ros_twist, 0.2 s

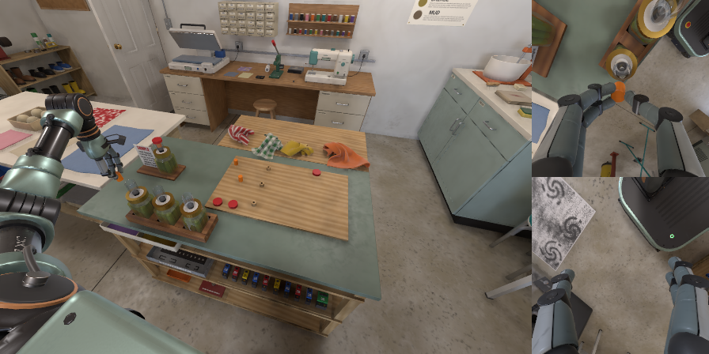R 52 -299 640, -18 -4 -98, 61 78 -15, 126, tips 0 -75 146, 12 74 147, -12 74 147. L 429 700 1107, 1 0 -100, -78 -62 -1, 11, tips 0 14 145, 12 -14 146, -12 -14 147. Base. Camera 129 33 1588, 67 26 -69, 37 -93 0

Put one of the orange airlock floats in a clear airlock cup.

right_twist: {linear: {x: 0.000, y: 0.000, z: 0.000}, angular: {x: 0.00, y: 0.00, z: 0.00}}
right_gripper: {position: 0.126}
right_thumb: {thumb_x: 0.000, thumb_y: 0.000, thumb_z: 0.000}
right_index: {index_x: 0.000, index_y: 0.000, index_z: 0.000}
right_middle: {middle_x: 0.000, middle_y: 0.000, middle_z: 0.000}
left_twist: {linear: {x: 0.033, y: -0.061, z: -0.053}, angular: {x: -0.01, y: 0.00, z: 0.04}}
left_gripper: {position: 0.000}
left_thumb: {thumb_x: 0.000, thumb_y: 0.000, thumb_z: 0.000}
left_index: {index_x: 0.000, index_y: 0.000, index_z: 0.000}
left_middle: {middle_x: 0.000, middle_y: 0.000, middle_z: 0.000}
cmd_vel: {linear: {x: 0.000, y: 0.000}, angular: {z: 0.00}}
